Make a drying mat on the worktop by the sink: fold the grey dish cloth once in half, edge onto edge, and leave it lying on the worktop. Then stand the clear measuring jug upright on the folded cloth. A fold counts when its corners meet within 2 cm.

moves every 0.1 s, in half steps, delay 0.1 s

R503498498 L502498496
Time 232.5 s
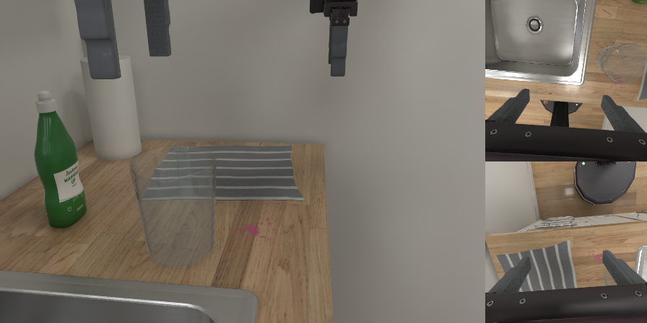C521 R537530427500600500485500401110e611442438 L477514345500600500515500599110e524438284

hold
R503500501
R502502506499498503500 L503500498
R503504512499494506500
R507508517498492508500e516524513
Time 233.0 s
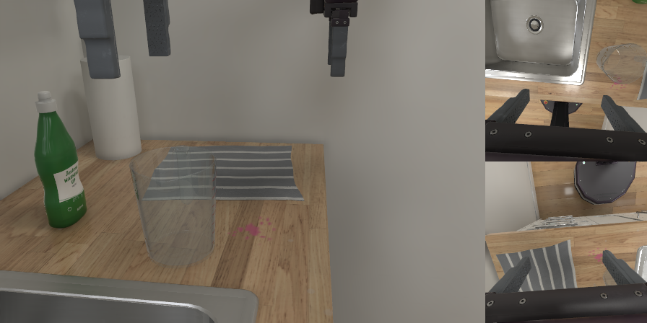C521 R537530429498600499487499401110e612443438 L477514345500600500515500599110e524438284

R506512520498490508500e519532518
R505518523498488508500e518536519
R505522523498484508500e520540520
R506528520499482510500e520548523
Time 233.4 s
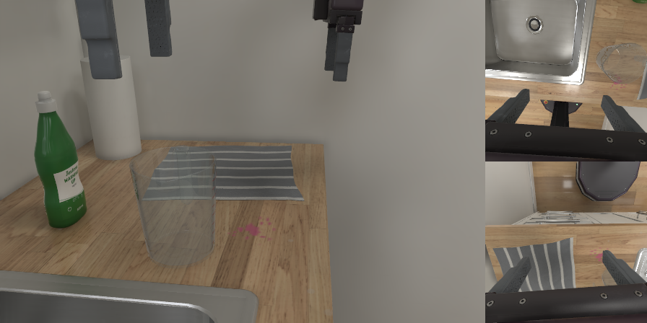C521 R538534434492600496497496400110e618451442 L477514345500600500515500599110e524438284

R505534518499478510500e518554524
R503540512499474510500e515558523
R499544506501470509500e505564526
R494548499503464508500e499566527
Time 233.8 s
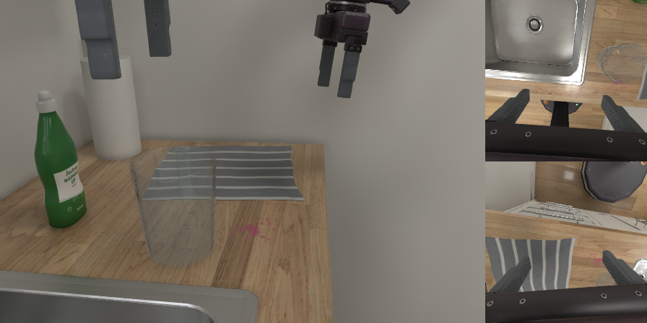C521 R538543438485599493517496401110e622464447 L477514345500600500515500599110e524438284

R493552493503460508500e489568524
R488552486504458507500e487564523
R485550481508454504500e475562524
R483546478509450503500e467558522
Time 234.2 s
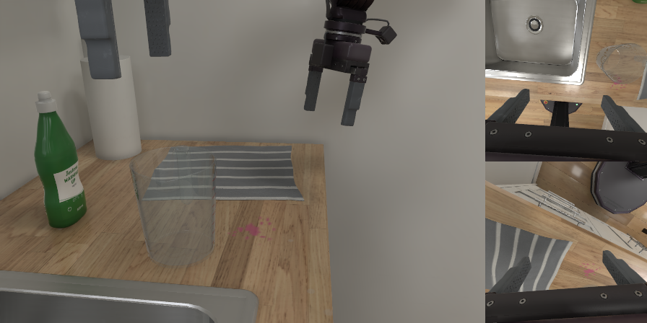C521 R535555435483598491548500412110e619477452 L477514345500600500515500599110e524438284

R482542476509448503500e464552519
R482540476514448503500e458542516
R480534477516448502500e455534515
R481528479516450502500e453524512
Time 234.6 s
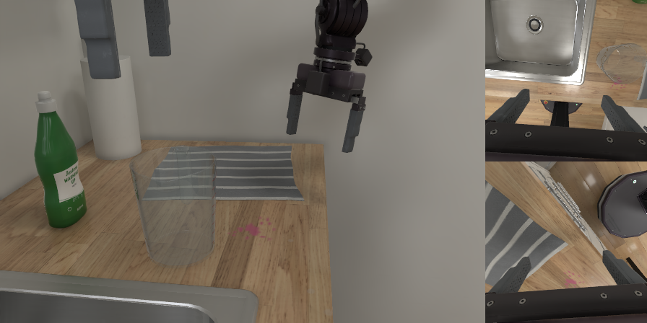C521 R531565431485599494579508439110e611487455 L477514345500600500515500599110e524438284

R483524485517452501500e454518511
R483518489517454501500
R486514493517458501500
R488510496516464499500
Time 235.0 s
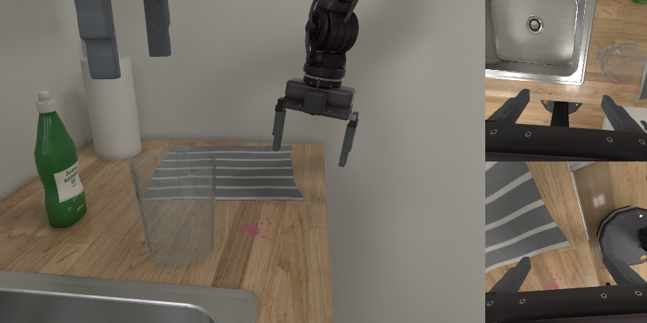C521 R526569429485599501595515471110e603490457 L477514345500600500515500599110e524438284

R489506498515470497500e466504503
R493504500513474498500e472502504
R496502501512480499500e481502503
R497500499507488500500e486496500 Le500506507
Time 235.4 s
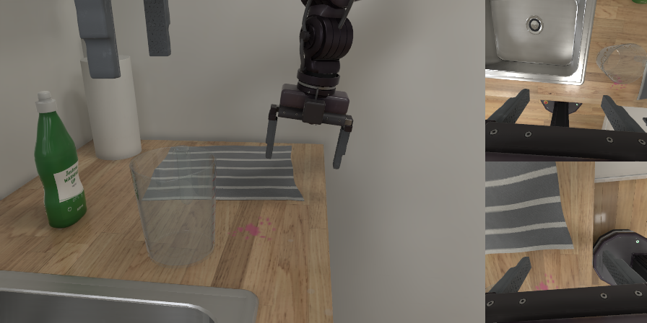C521 R524571429486599508599515493110e598490457 L477514345500600500515500599110e523438283

hold
hold
R503498498500498500500
hold
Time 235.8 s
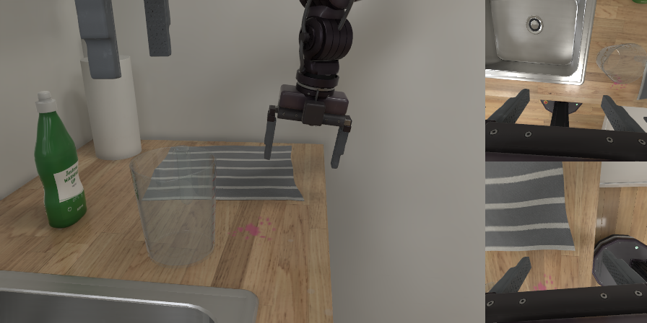C521 R524571429486599509599515496110e597490457 L477514345500600500515500599110e524438283

R501498497
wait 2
R502496496
hold
R502496496
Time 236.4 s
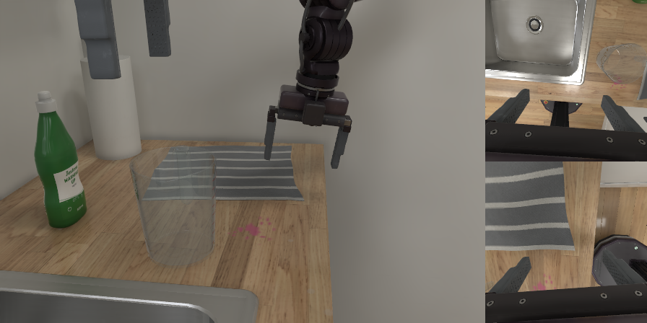C521 R524571429485599509599515496110e597490457 L477514345500600500515500599110e524438283

R502498496
hold
R502500496502500499480
R502510499499498496500
R503522501496496493460
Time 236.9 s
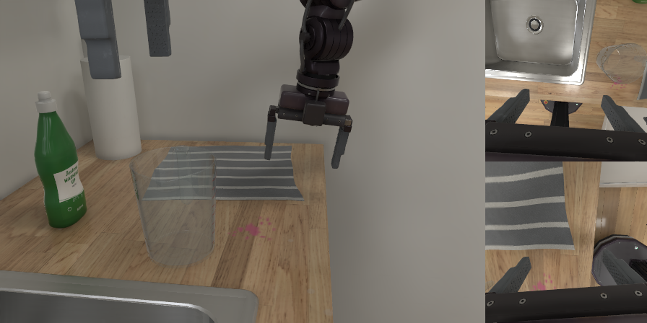C521 R524571429486599509599514496110e596490457 L477514345500600500515500599110e524438283

R504530502494494492460
R505534504495492489460
R502534503495492489460
R503534501493494490460
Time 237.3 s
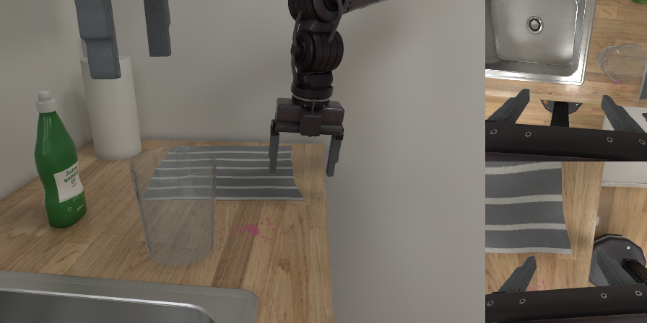C521 R524578430493600505600507501079e592491457 L477514345500600500515500599110e524438283

R504530502494494492460
R504528502496494493460
R503516501497496495500
hold
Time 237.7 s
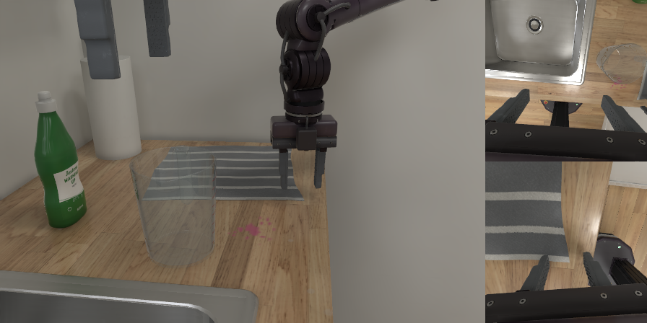C521 R525585431500600500600500505037e589492457 L477514345500600500515500599110e524438283

R503498498
hold
hold
hold
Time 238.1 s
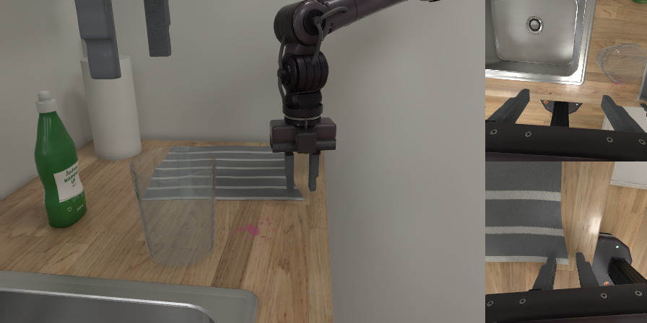C521 R525585431500600500600500505030e589492457 L477514345500600500515500599110e524438283

R501500497
R499504498e488496501
R501508497e488494501
R501508497
R503508498
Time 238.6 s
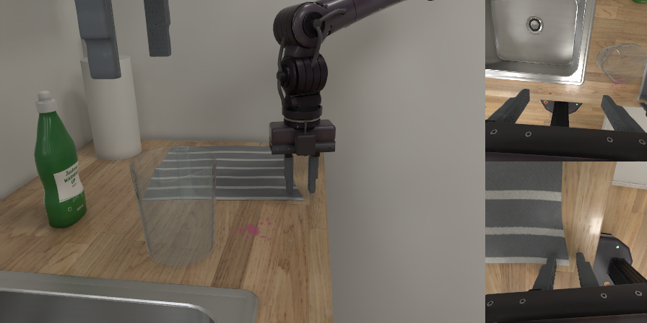C521 R524587431500600500600500505030e588491457 L477514345500600500515500599110e524438283

R502508499
R502510499
R501510497
R502498499
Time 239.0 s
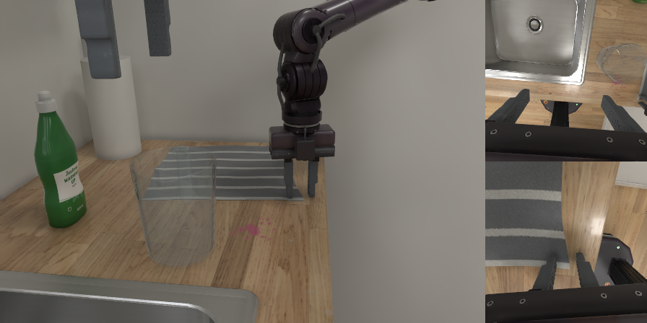C521 R524589431500600500600500505030e587491457 L477513345500600500515500599110e524438283

R503498498
hold
hold
hold
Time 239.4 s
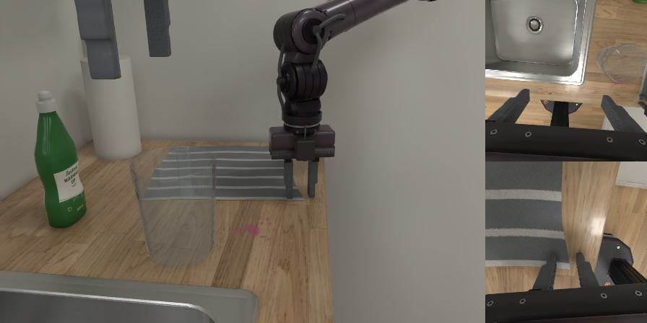C521 R524589431500600500600500505030e587491457 L477514345500600500515500599110e524438284

hold
R503502498
R502504499500500500470
hold
hold
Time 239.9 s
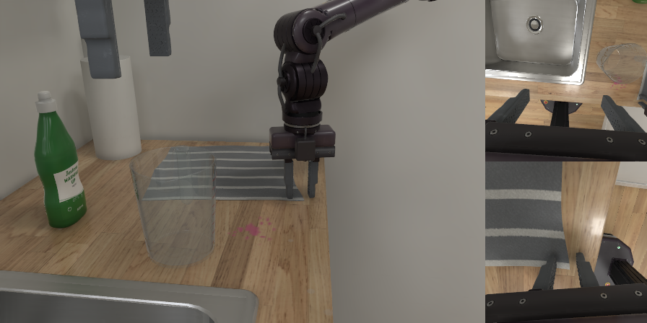C521 R524589431500600500600500505030e587491457 L477513345500600500515500599110e524438283

hold
hold
hold
hold
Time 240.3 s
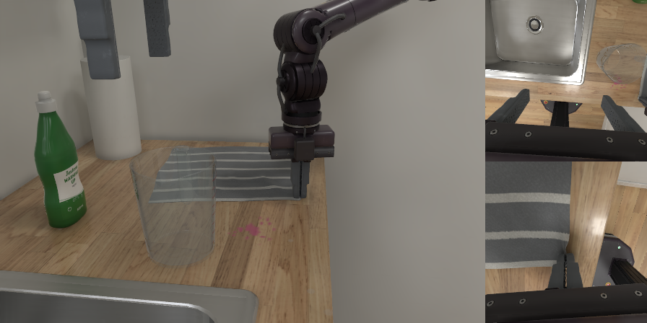C521 R524589431500600500600500505002e587492457 L477514345500600500515500599110e524438284

R505504497
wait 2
R503482498504500502500
R501458497508500509500
R493434497510500515500
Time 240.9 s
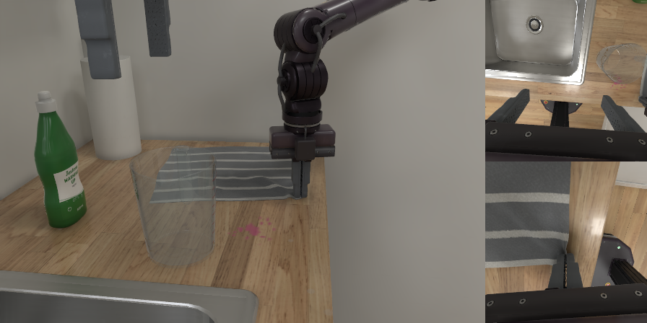C521 R524586431498600502600502505002e590491457 L477514345500600500515500599110e524438283

R486418497512502518500
R474416498513502520500
R463420498514500522500
R448428498514500524500
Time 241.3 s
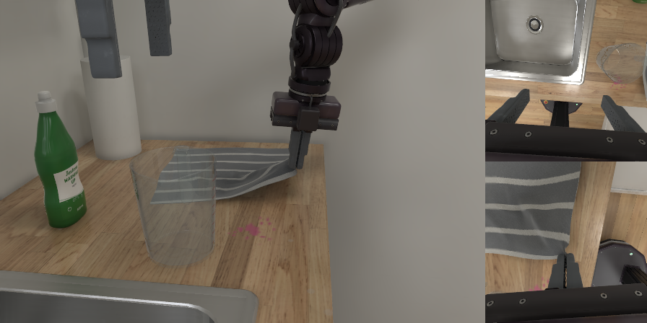C521 R520569431483598511599516505002e594489457 L477513345500600500515500599110e524438283

R434436498512500526500
R424448497510500527500
R420460498510502529500
R415474499508502526500
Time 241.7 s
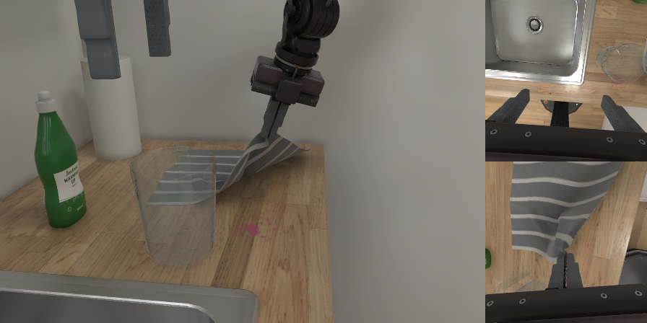C521 R502556431462590520593537507002e589488457 L477514345500600500515500599110e524438284

R414486497503500519500e451490494
R417506497499498510500
R421524497496500501500
R433542496493500493500
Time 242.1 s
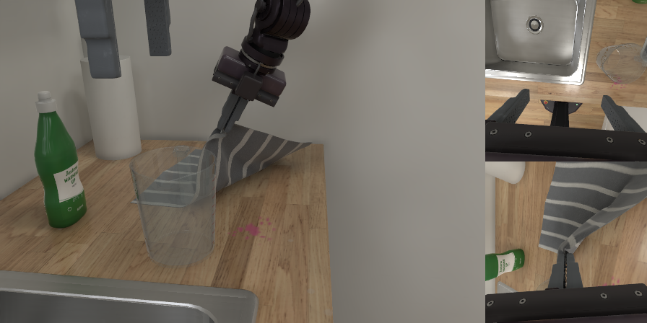C521 R485556431455587521589544507002e576487455 L477514345500600500515500599110e524438283

R440552496490500488500
R445558496490500485500
R450554497492500484500
R462544497494500487500
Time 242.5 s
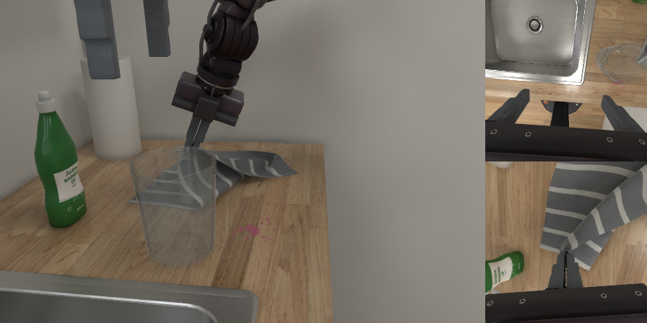C521 R471568430465592515594535504002e560489449 L477514345500600500515500599110e524438283

R475530495496500493500e457504478
R491514497498500497500
hold
R503496498
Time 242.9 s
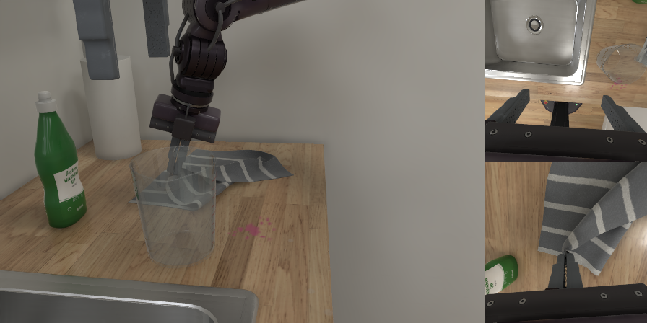C521 R466574430470595512595530503002e555489446 L477514345500600500515500599110e524438283

hold
hold
hold
R484508498491508501500
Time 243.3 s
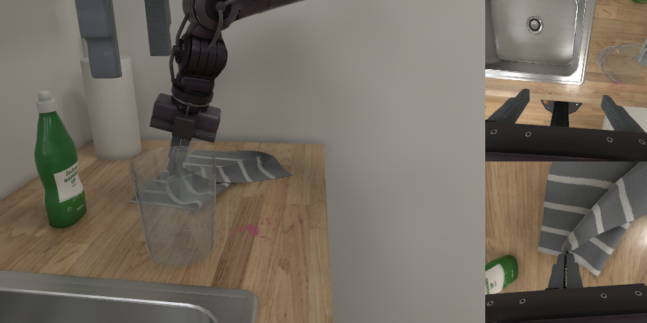C521 R466574430470595512595530503002e555489446 L477514345500600500515500599110e524438283

R468520502483514499500
R458526501478518500500
R453528502477522501500
R453528502474522500500
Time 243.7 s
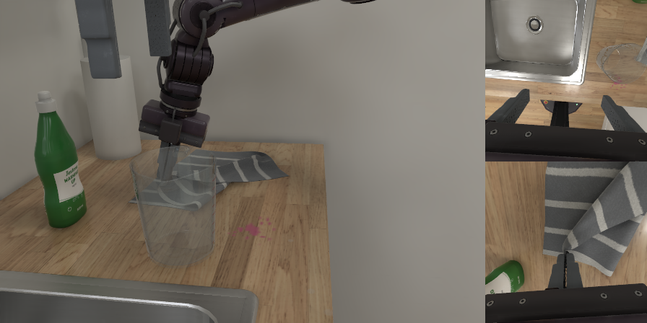C521 R459579431471596502595529489002e549493441 L477514345500600500515500599110e524438283

R455526501474520500500
R461522502479518502500
R469516501484514501500
R484506498491508501500
